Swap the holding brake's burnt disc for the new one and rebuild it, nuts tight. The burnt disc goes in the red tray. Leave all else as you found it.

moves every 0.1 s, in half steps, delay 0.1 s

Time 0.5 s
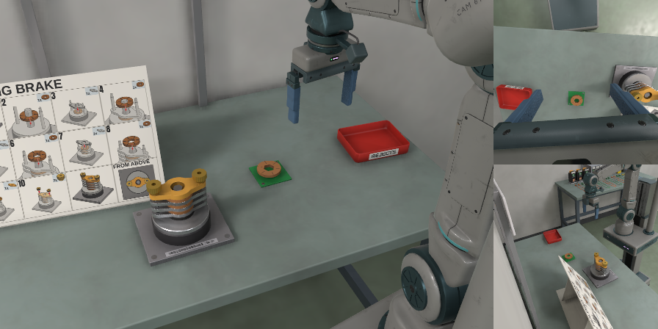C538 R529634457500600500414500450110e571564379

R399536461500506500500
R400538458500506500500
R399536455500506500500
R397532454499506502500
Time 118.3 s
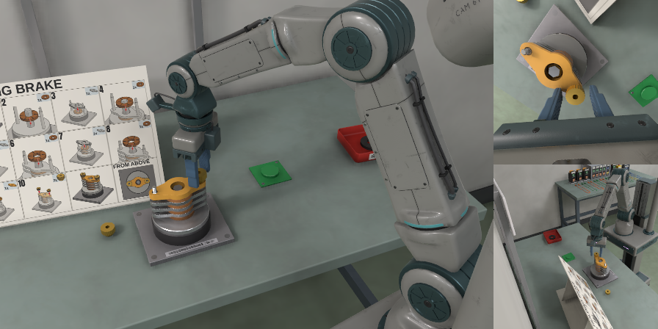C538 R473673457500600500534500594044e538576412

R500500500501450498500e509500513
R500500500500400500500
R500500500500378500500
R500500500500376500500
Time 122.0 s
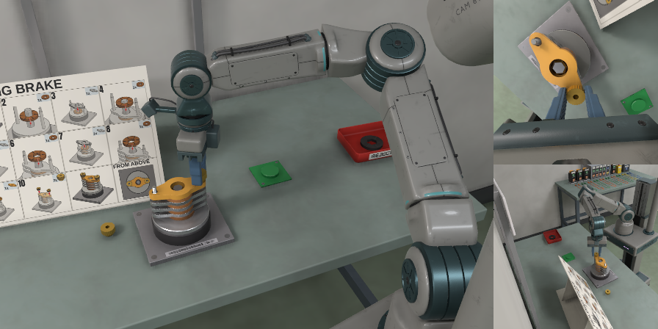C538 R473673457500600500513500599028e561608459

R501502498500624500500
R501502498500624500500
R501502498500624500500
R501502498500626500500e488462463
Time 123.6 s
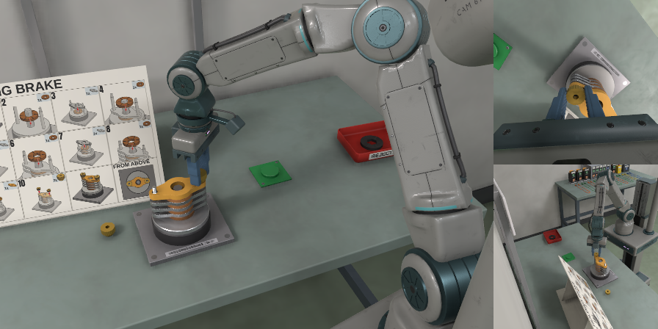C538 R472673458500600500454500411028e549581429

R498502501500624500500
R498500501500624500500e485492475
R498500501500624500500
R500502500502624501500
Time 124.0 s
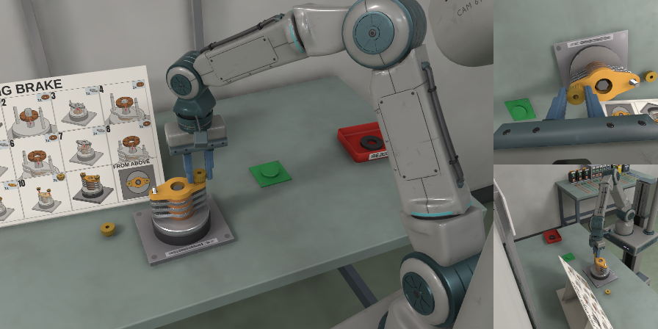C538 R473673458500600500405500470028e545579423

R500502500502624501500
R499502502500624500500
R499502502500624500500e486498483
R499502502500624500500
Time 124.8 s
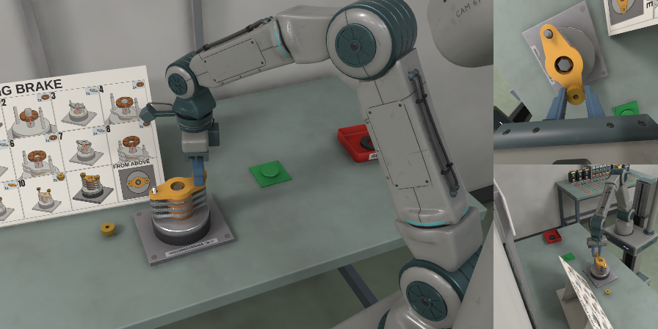C538 R473673457500600500502500600028e539577413

R500500500500536500500
R500500500500514500500
hold
hold
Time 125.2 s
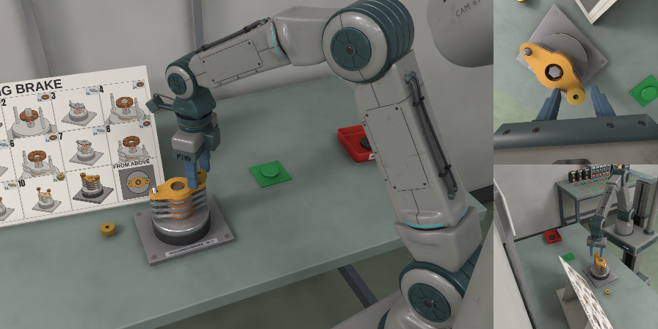C538 R473673457500600500534500594048e538577412

hold
R500478500500450500500
R496460501500404500500e522494511
R482456497500384500500e516500517
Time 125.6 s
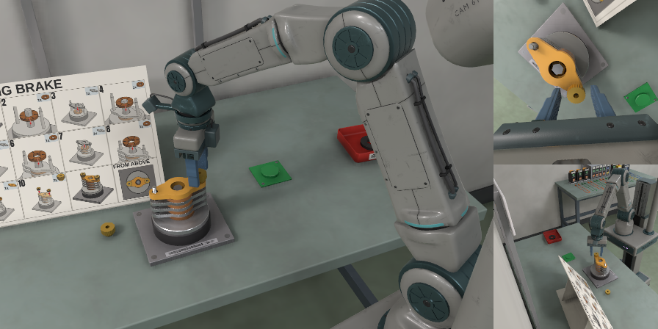C538 R473670457500600500512500599048e538576412

R462468493500384500500
R442482491500384500500
R430492490500384500500
R426500490500384500500
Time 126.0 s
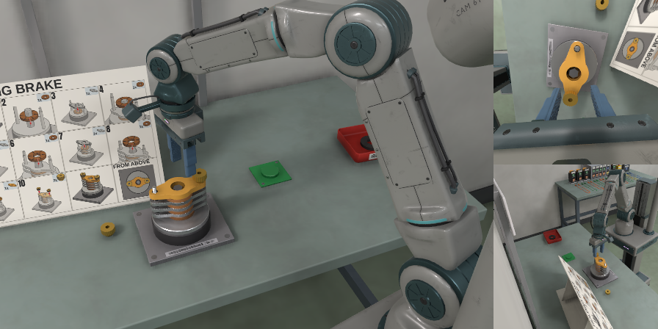C538 R464664456500600500434500575048e539578416

R424506490500384500500
R423512492500384500500
R425518492500384500500e454554543
R428528491500384500500e452558542
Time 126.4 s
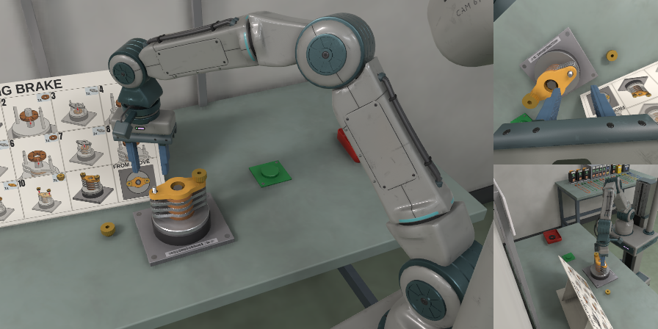C538 R448666455500600500400500501048e529586423

R430536490500386500500e450562535
R434546489500386500500
R440552490500384500500
R448558493500384500500
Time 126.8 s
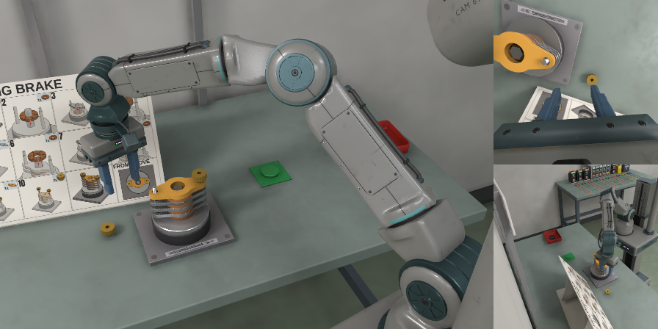C538 R433674452501600500432500426048e519599431

R454564494499384502500
R464568494499384502500
R475568494500384500500e481556521
R487560496500384500500e490550526
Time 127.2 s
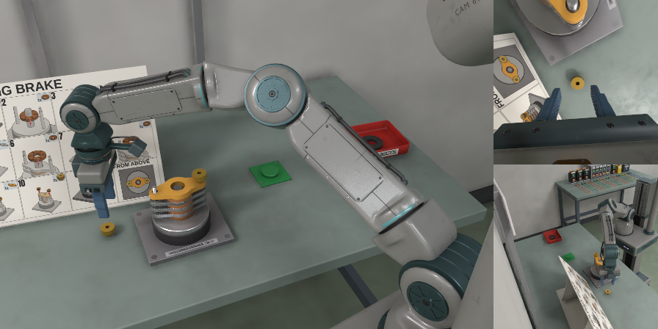C538 R424688450500600500510500401048e510612435

R494550498500392500500
R498528499499432502500
R500510500499474502500
hold
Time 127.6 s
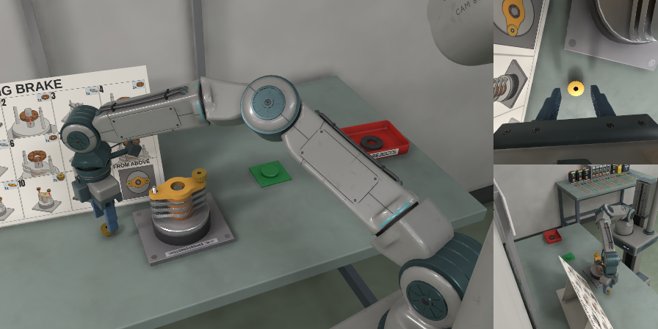C538 R422696449500600500566500425048e509621439

hold
R501504498
R499514496
R499532496
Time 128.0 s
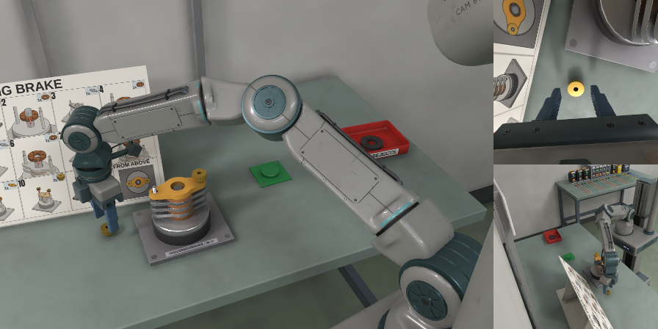C538 R423697449500600500566500425048e509621439

R501544498
R502532501
hold
R500500500
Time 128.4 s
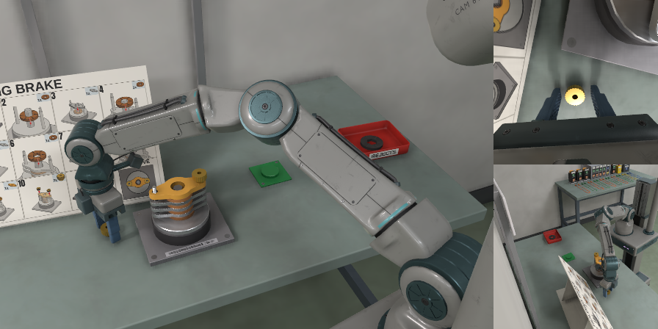C538 R422704449500600500566500425048e508623440

hold
R500500500500500500460
R502500501500500500460
R500500500500500500460
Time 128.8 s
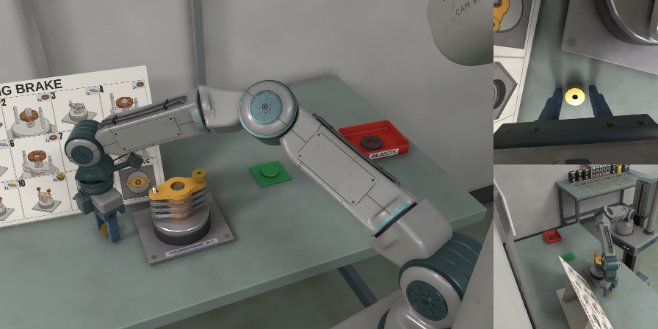C538 R422704449500600500566500425029e508623440

R500500500500500500490
R500500500502500501490
R500500500502500501490
R500500500500500500500
hold
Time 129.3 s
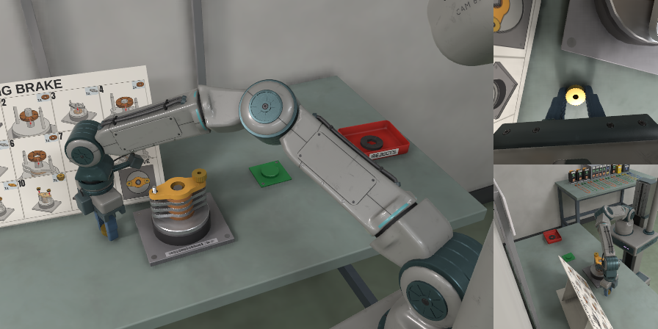C538 R422704449500600501566501425028e508623440

hold
hold
hold
R502470501500470500500
R503438503500438500500
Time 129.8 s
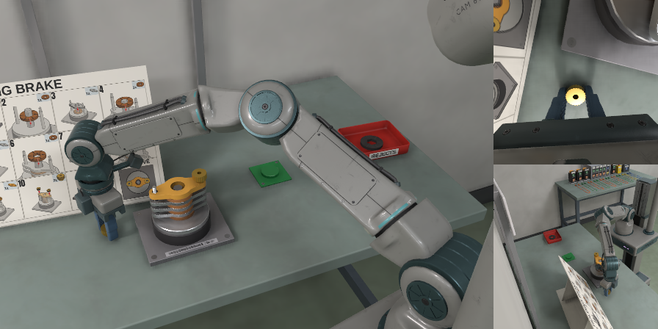C538 R423703449500600500568500426028e508623440

R510412503500414500500
R516406501500400500500e525472507
R525404501500390500500e532472512
R533408502500388500500e536470513
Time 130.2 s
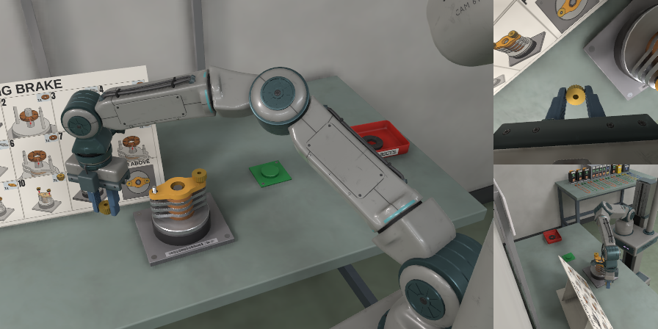C538 R425688449500600500596500473028e512618440

R542416500500390500500e543466515
R552428495501390498500e551464517
R566444497501390498500e565466526
R576460498500388500500e576472533
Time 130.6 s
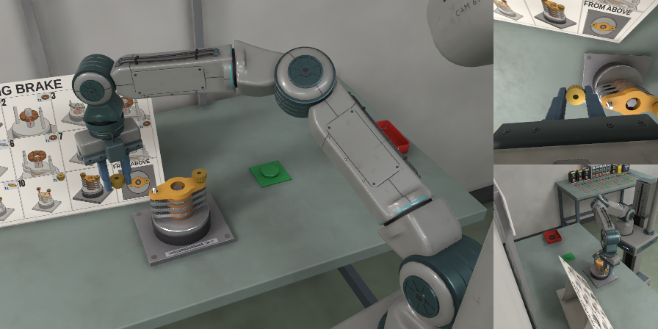C538 R434670449500600500586500550028e521611444

R578484496498388499500e578486538
R571506494498396499500e568500537
R543522494499426498500
R518528497501458498500
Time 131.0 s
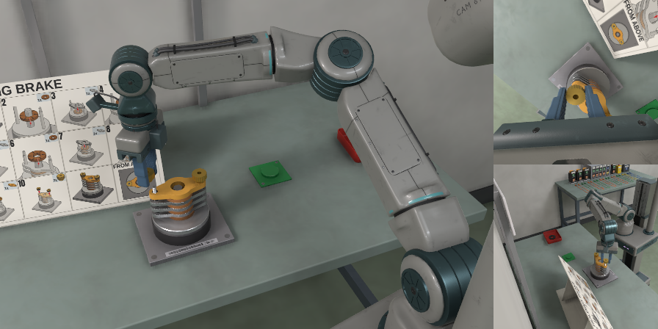C538 R451667448500600500518500598028e537607451

R501520496500482500500
hold
R500500500
hold
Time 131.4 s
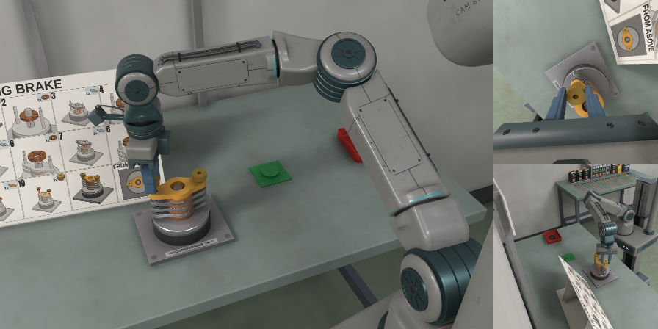C538 R452670448500600500506500600028e539609453

hold
R502502501
R504506501
R503510503
R503516503
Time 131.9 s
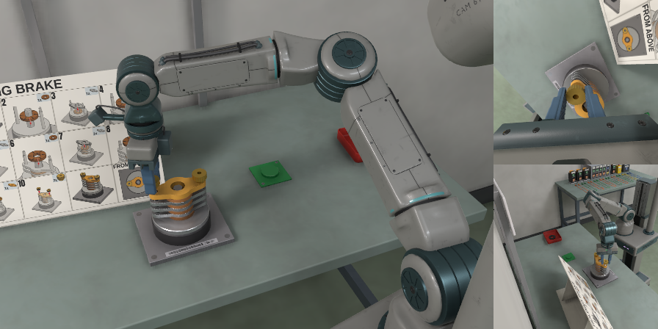C538 R452670448499600501506500600028e539609453

R503522503
R503526503
R503526505
R503522505
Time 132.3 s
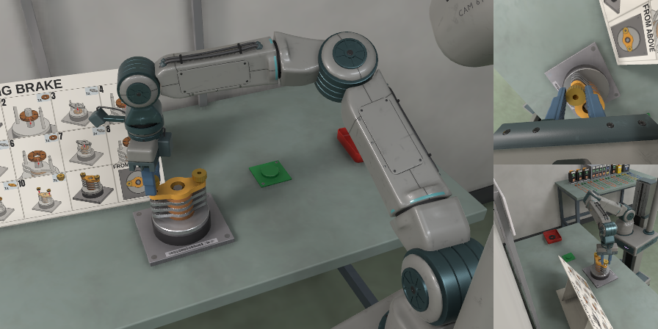C538 R452671448499600501506499600029e539609454

R500512500499500498490
R500502500500500500490
R500502500498500499490
hold
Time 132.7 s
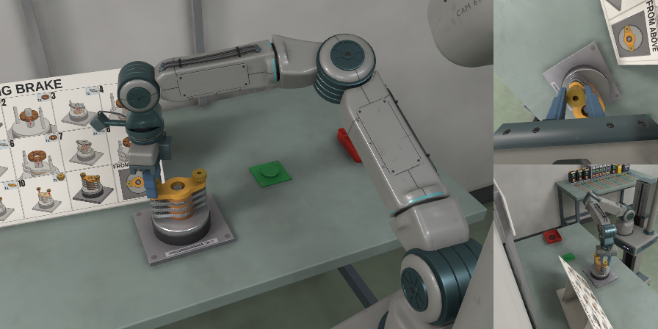C538 R452673448500600500506500600028e539610454

hold
hold
R502504501
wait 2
R502504501501550498500
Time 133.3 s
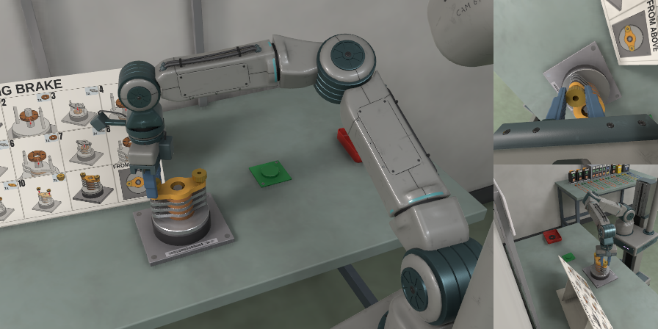C538 R452673448500600500506500600028e539610454

R500504500501600498500e497476482
R502504501501624498500
R502504501500624500500
R502504501500626500500
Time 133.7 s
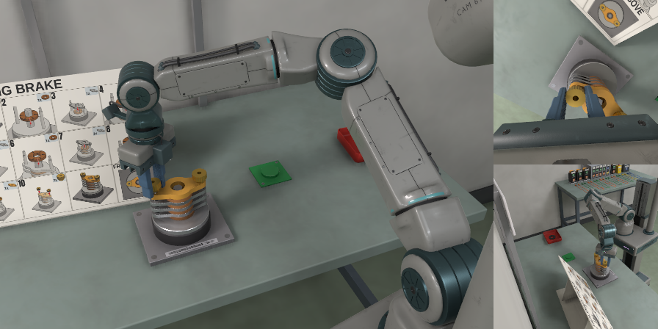C538 R452673448500600500558500581028e539606451

R502504501500626500500e493472473
R500504500501626498500
R500504500499626498500
R500504500498626499500
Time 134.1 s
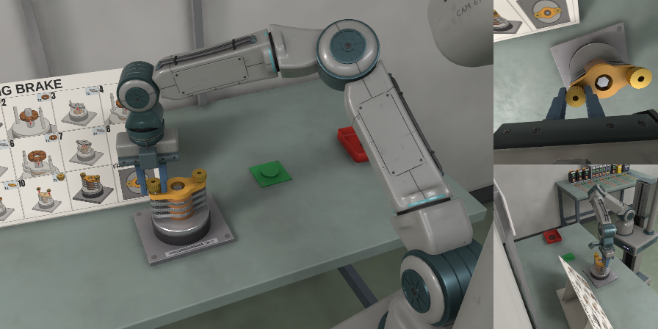C538 R451673448500600501600500505028e538599445

R500504500500626500500
R500504500500626500500e490476470
R500502500500626500500
R500502500500626500500
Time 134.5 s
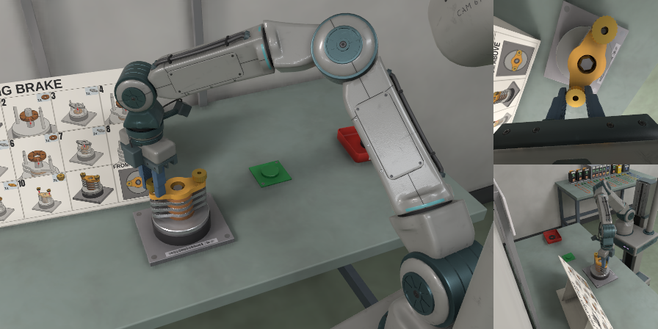C538 R450673448500600501566500425028e536593438

R500502500500624500500
R498502499499624502500
R498500499499626502500e490488472
R498500499500626500500
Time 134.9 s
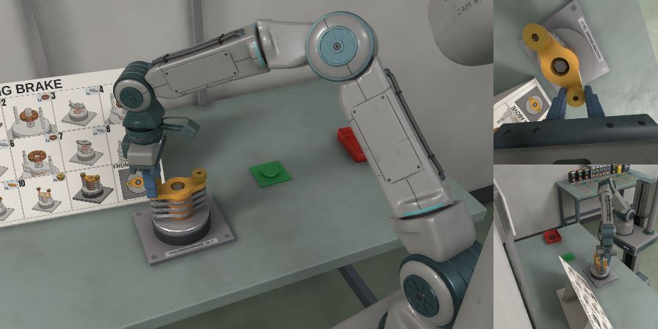C538 R450673449500600500482500402028e533589430

R498500501500624500500
R498500499499622502500
R498500499501624502500
R498500499502624501500
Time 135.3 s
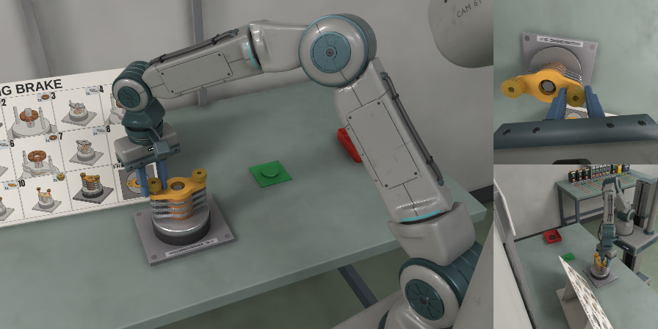C538 R451673449501600500418501443028e530586424

R498500499500624500500e486492477
R498500499500624500500
R498500499499624502500
R500500500502624501500
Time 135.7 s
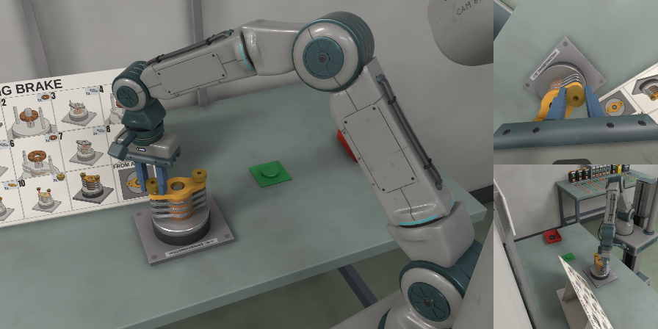C538 R451673449500600500408501540028e528584418

R500500500502624501500
R499500502500624500500
R498500501500618500500e489500482
R498500499500596500500
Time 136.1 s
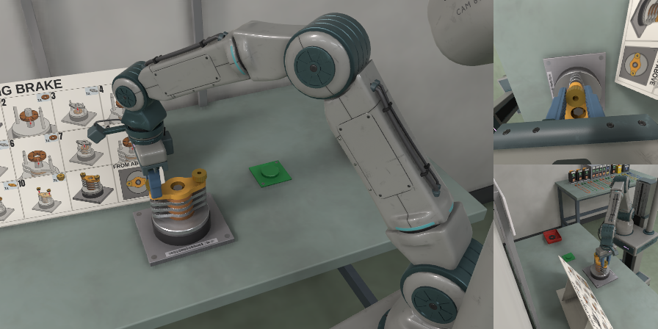C538 R452673449500600500463500593028e525583412

R498500499502568501516
R498500499502536501500
R500500500500512500500
hold
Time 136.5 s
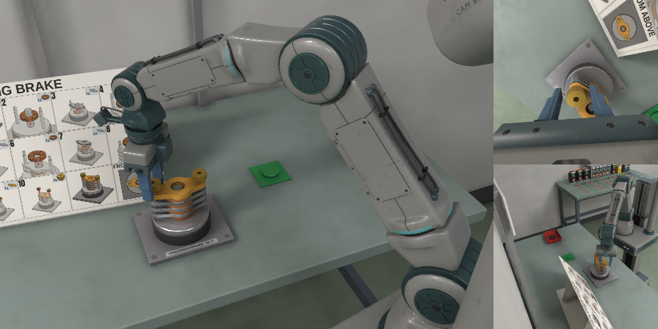C538 R451673448500600500526500597044e523583410

hold
hold
R500500500500450500500
R500498500500400500500
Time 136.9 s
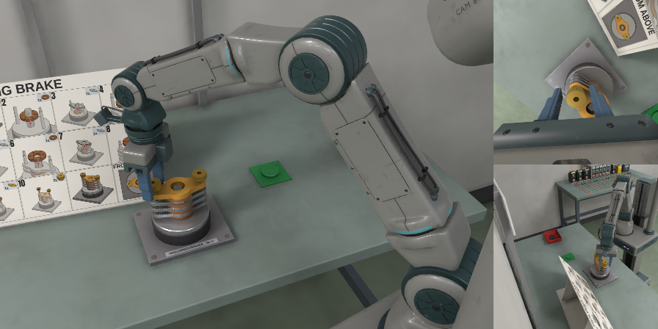C538 R451673448500600500527500596044e523583410

R500498500500378500500
R500500500500376500500
R500500500500376500500e516504530
R502498501500376500500
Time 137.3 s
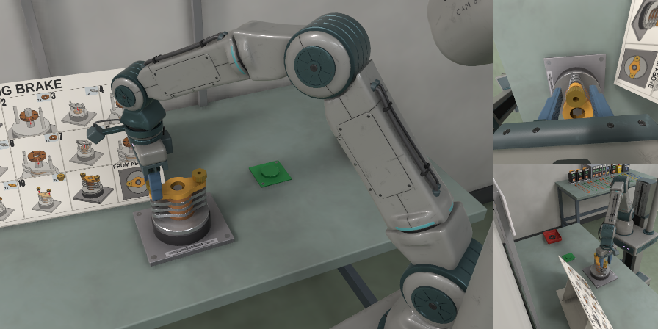C538 R451673449500600500460500592044e525583414

R502498501500376500500
R501498498500376500500
R500500500498376499500
R502500501498376499500
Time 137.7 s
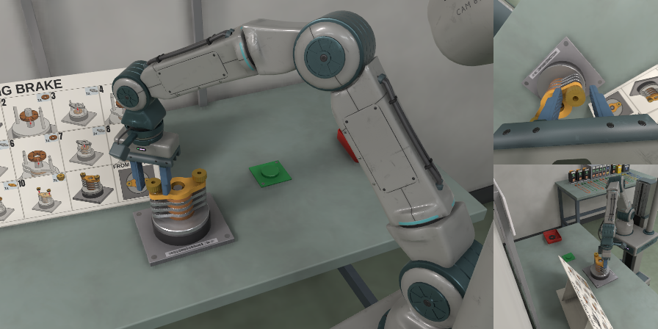C538 R451673449500600501401500515044e529584419

R502500501500376500500e515512534
R502498499500376500500
R500498500500378500500
R498498499500378500500
